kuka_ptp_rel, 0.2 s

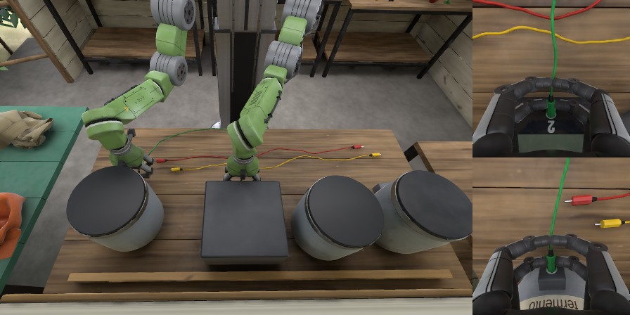R joints 21 46 -24 83 131 134 18, 569 -386 42, -1 1 -100, -2 100 1, 0, tips 18 -7 131, 18 5 131, -18 12 130, -18 -12 130. L joints -24 39 15 41 142 115 74, 603 -39 41, 0 0 -100, 4 100 0, 0, tips 18 7 130, 18 -5 131, -18 -12 130, -18 12 129. Torso joints 725. Base. Camera 942 -81 709, -55 3 -84, 2 100 2

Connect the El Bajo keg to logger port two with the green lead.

R: PTP_REL {A1 0.05, A2 -0.17, A3 0.00, A4 0.32, A5 -0.14, A6 0.22, A7 -0.20}
R: SET_thumb({thumb_x -0.3, thumb_y -7.6, thumb_z 5.0})
R: SET_index({index_x 0.0, index_y 8.7, index_z 8.7})
R: SET_middle({middle_x 0.0, middle_y 7.3, middle_z 6.5})
R: SET_ring({ring_x 0.0, ring_y -7.7, ring_z 6.2})
L: PTP_REL {A1 -0.02, A2 -0.17, A3 0.14, A4 0.15, A5 -0.09, A6 0.14, A7 -0.05}
L: SET_thumb({thumb_x 0.0, thumb_y 6.7, thumb_z 5.1})
L: SET_index({index_x 0.0, index_y -9.0, index_z 7.2})
L: SET_middle({middle_x 0.0, middle_y -7.1, middle_z 5.9})
L: SET_ring({ring_x 0.0, ring_y 7.0, ring_z 5.6})
